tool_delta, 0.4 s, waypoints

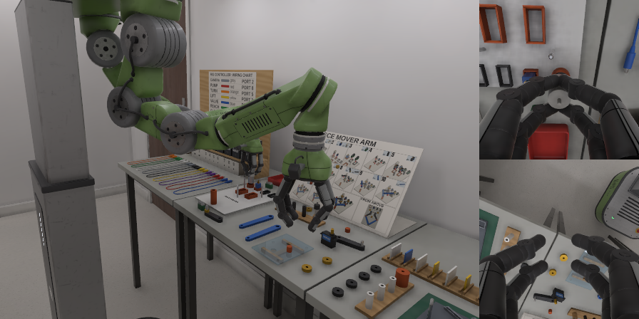R 135 285 615, 0 100 0, -90 0 44, 30, tips 18 -23 146, 18 23 147, -18 23 147, -18 -23 147. L 58 406 1336, 0 100 0, -61 0 79, 0, tips 19 5 146, 18 -6 146, -18 -6 146, -18 5 147. Base. Camera 480, 0 25 97, 100 -2 0

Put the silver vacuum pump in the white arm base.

R500500500500500500501t500500501i500500500m500500500r500500500 L500503502500500501501t499491496i500515493m500517492r500482491 B500500500
